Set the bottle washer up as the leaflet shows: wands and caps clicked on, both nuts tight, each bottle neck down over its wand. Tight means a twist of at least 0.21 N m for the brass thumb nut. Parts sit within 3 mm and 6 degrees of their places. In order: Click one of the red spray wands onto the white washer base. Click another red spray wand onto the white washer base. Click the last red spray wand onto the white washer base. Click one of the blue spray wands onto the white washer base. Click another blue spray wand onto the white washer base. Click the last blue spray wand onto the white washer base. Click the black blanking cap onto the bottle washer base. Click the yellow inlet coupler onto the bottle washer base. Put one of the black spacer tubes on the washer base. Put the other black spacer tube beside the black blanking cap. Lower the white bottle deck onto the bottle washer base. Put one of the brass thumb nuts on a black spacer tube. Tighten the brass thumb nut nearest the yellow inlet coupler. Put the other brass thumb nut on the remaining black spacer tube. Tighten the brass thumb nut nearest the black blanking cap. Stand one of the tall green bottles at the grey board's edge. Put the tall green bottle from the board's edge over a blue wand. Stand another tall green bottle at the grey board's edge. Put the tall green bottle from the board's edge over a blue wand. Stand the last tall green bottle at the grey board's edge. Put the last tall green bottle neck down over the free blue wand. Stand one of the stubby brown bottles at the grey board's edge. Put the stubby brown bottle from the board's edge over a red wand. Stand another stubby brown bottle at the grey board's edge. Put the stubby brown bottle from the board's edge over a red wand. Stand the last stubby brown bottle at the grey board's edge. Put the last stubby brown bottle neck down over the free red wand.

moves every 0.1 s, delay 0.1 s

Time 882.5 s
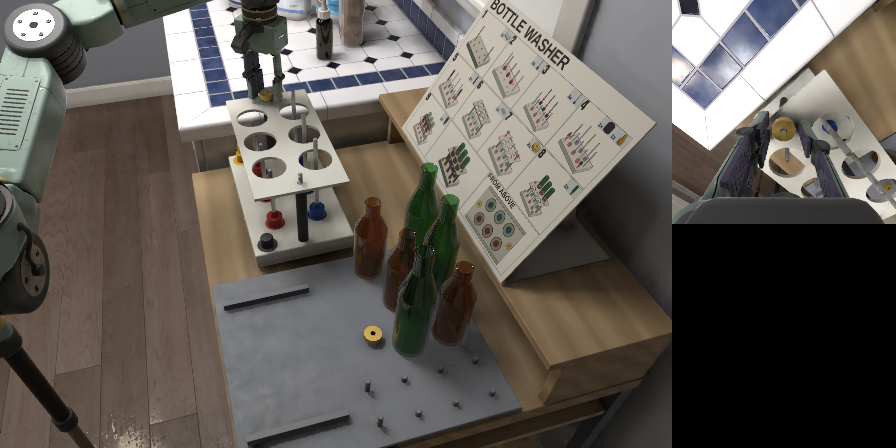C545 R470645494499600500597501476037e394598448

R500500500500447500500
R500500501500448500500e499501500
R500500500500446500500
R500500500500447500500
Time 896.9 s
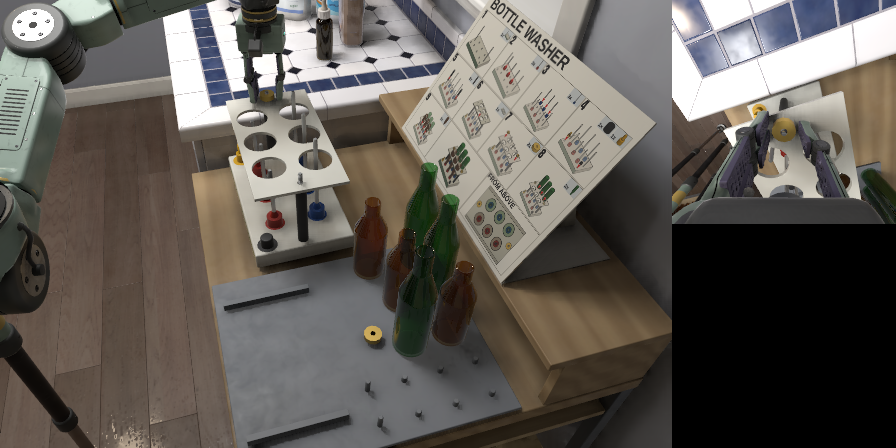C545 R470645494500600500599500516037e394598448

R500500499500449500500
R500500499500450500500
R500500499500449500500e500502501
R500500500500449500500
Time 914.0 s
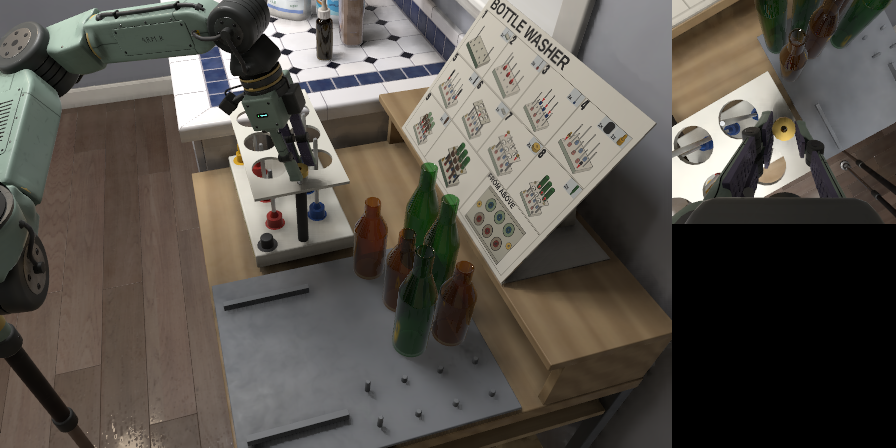C545 R489641430529596493477500403027e386607451

R499503500
R499503500
R500503500
hold
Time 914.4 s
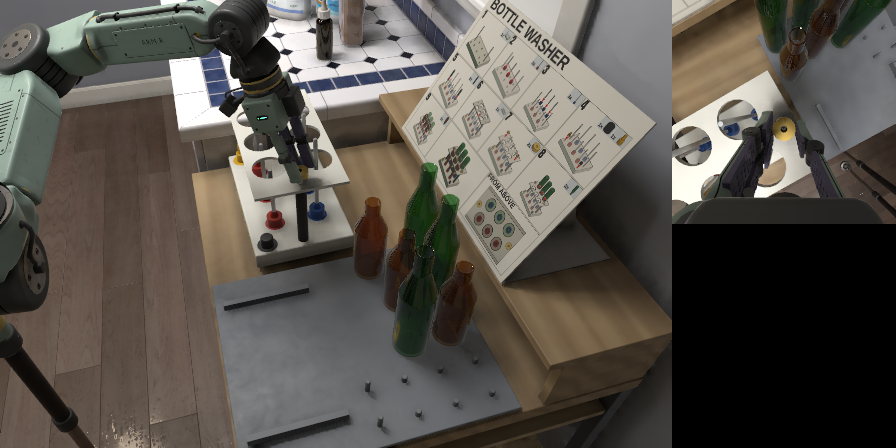C545 R489642430529596493477500403027e386608452

R499501500
R499501500
R499503500
R500503500
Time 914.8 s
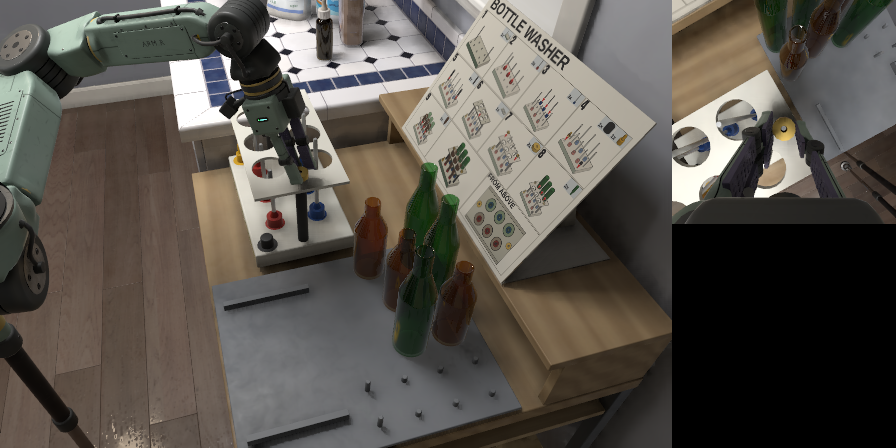C545 R489643430529596493477500403027e386608452

R499502500
R499501500
R499503500
hold
hold
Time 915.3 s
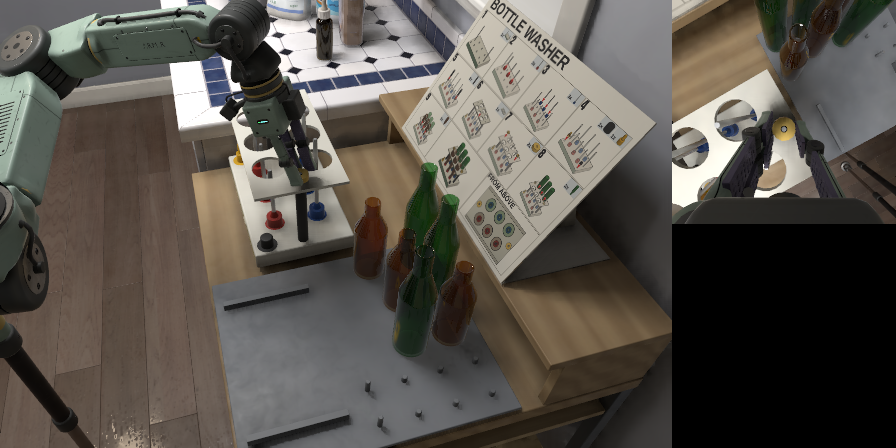C545 R489643430529595493477500403027e386609452

R499504500
R500504500
R500503500
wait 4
R500504501
hold
R501503500
R501503499
R500504499
hold
R499503500
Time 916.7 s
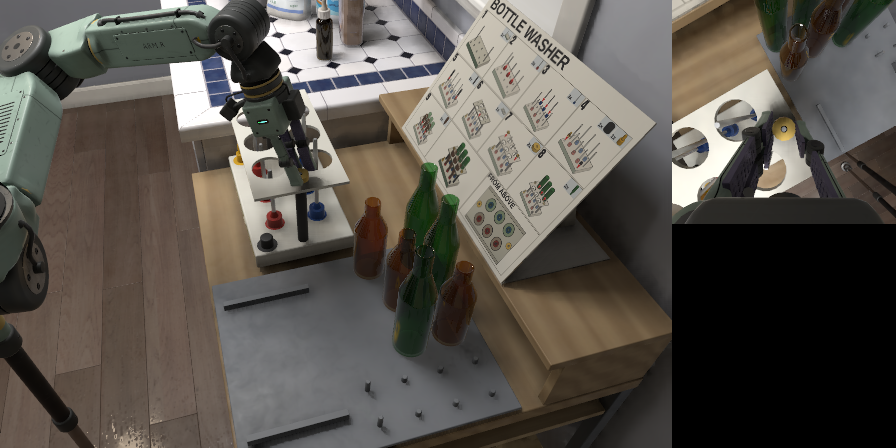C545 R489643430529595493477500403027e386609452

R499503499
R498503500
R499504501
hold
R499503501
R499503502
R500503502
R501503502
hold
R502504502
R502504501
hold
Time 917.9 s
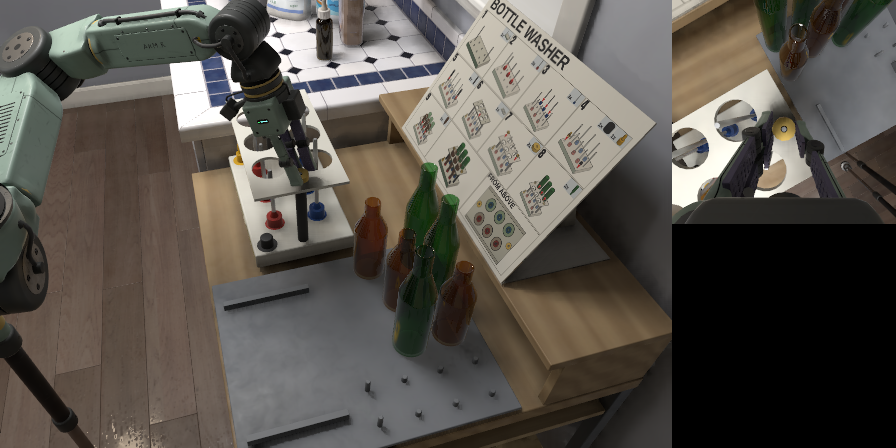C545 R489643430529596493477500403027e386609452

R503503500
hold
R502504499
R502504498
R502503498
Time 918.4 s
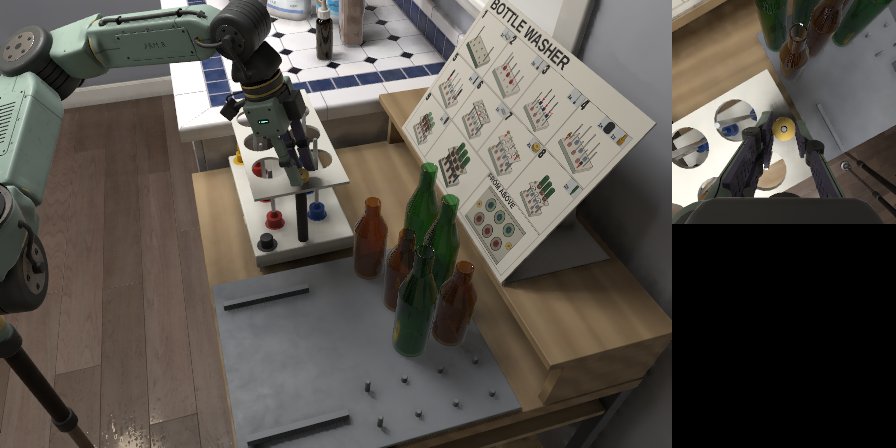C545 R489643430528596494478500403027e387609452

R501503498
R500503497
R499504497500500500500
hold
R498503497
